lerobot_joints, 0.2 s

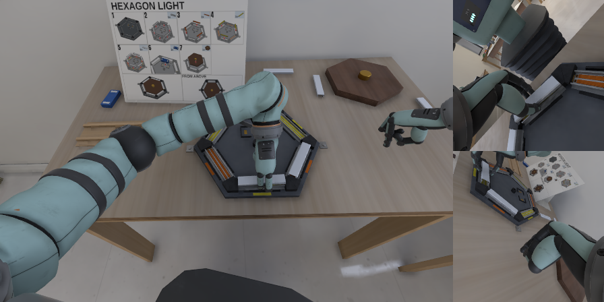R joints 54 76 -43 100 120 -69 -9, 516 -277 99, 0 -1 -100, 53 85 -1, 0, tips 18 37 67, 15 38 104, 5 37 62. L joints 68 20 -50 82 147 -132 -47, 399 -5 39, -1 -7 -100, 97 24 -2, 20, tips 13 -22 105, 18 -54 106, 4 -55 105. Torso joints 231. Base. Head 12 46. Camera 144 15 495, 57 15 -81, 21 -98 -3
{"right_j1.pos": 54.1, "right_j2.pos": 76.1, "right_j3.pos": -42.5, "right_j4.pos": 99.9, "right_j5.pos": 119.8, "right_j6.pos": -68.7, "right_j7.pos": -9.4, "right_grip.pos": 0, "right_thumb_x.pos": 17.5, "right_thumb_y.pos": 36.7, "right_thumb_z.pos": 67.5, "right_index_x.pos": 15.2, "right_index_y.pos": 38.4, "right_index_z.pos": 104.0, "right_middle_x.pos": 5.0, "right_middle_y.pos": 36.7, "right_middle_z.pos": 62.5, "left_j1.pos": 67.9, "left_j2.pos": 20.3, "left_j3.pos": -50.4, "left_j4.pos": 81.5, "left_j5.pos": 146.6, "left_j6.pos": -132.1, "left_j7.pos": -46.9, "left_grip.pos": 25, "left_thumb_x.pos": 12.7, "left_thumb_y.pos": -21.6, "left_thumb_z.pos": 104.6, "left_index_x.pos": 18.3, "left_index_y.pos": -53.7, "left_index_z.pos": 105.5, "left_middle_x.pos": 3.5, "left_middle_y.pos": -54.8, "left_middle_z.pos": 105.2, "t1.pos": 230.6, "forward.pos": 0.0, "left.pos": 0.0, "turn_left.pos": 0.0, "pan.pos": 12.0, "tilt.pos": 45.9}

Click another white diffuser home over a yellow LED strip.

{"right_j1.pos": 54.1, "right_j2.pos": 76.1, "right_j3.pos": -42.5, "right_j4.pos": 99.9, "right_j5.pos": 119.8, "right_j6.pos": -68.7, "right_j7.pos": -9.4, "right_grip.pos": 0, "right_thumb_x.pos": 18.2, "right_thumb_y.pos": 37.5, "right_thumb_z.pos": 68.0, "right_index_x.pos": 14.8, "right_index_y.pos": 39.3, "right_index_z.pos": 104.9, "right_middle_x.pos": 4.8, "right_middle_y.pos": 36.1, "right_middle_z.pos": 63.0, "left_j1.pos": 68.4, "left_j2.pos": 20.0, "left_j3.pos": -51.2, "left_j4.pos": 80.7, "left_j5.pos": 147.0, "left_j6.pos": -132.3, "left_j7.pos": -46.4, "left_grip.pos": 7, "left_thumb_x.pos": 13.6, "left_thumb_y.pos": -30.1, "left_thumb_z.pos": 102.8, "left_index_x.pos": 17.9, "left_index_y.pos": -48.5, "left_index_z.pos": 104.1, "left_middle_x.pos": 3.6, "left_middle_y.pos": -52.2, "left_middle_z.pos": 104.5, "t1.pos": 230.6, "forward.pos": 0.1, "left.pos": -0.1, "turn_left.pos": 0.0, "pan.pos": 12.0, "tilt.pos": 45.9}
